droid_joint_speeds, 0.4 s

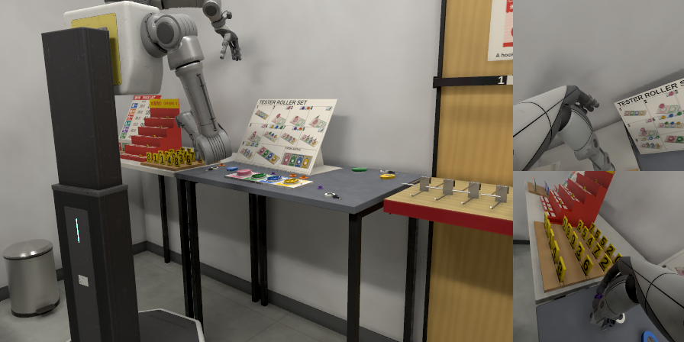R joints 9 14 -50 115 5 -72 32, 462 18 897, -7 13 -99, 88 48 0, 3, tips 18 38 122, 19 65 124, 7 48 71, -11 45 63. L joints 115 37 -89 78 -95 72 -112, 674 -39 1348, 0 0 -100, -100 0 0, 104, tips 9 10 133, 25 -112 135, 7 -113 135, -11 -113 131. Torso joints 891. Base. Camera -953 -1141 1196, 84 51 -19, 51 -86 -3

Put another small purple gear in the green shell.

[-0.17, 0.53, 0.29, 0.48, 0.43, 0.03, -0.20, 1.00, 0.000, 0.005, -0.001, 0.001, -0.007, -0.003, 0.000, 0.000, -0.003, 0.000, 0.000, -0.002, 0.00, 0.00, 0.00, 0.00, 0.00, 0.00, 0.00, 0.00, 0.000, 0.000, 0.000, 0.000, 0.000, 0.000, 0.000, 0.000, 0.000, 0.000, 0.000, 0.000, 0.000, 0.000, 0.000, 0.000]
